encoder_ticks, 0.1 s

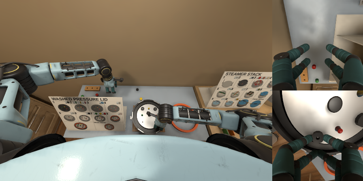R joints 32 51 -86 131 37 -88 105, 230 -155 92, -3 -8 -100, 92 -40 0, 19, tips 18 -17 130, 19 18 130, -19 6 127, -19 -5 127. L joints 81 42 -107 98 79 -69 58, 459 170 156, 0 0 -100, -100 3 0, 34, tips 18 25 131, 19 -25 131, -19 -25 131, -19 25 131. Torso joints 907. Base. Head 0 60. Camera 120 0 730, 49 0 -87, 0 -100 0
2416,2627,1070,3534,2468,1048,3246,19,18,-17,130,19,18,130,-19,6,127,-19,-5,127,2970,2521,835,3162,2951,1265,2704,34,18,25,131,19,-25,131,-19,-25,131,-19,25,131,907,0,0,2048,2048,2734

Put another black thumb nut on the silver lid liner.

2336,2624,1150,3534,2472,1040,3597,4,18,-12,129,19,9,127,-19,5,127,-19,-4,127,2970,2521,835,3162,2951,1264,2705,34,18,26,131,19,-25,131,-19,-24,131,-19,25,131,907,0,0,2048,2048,2734
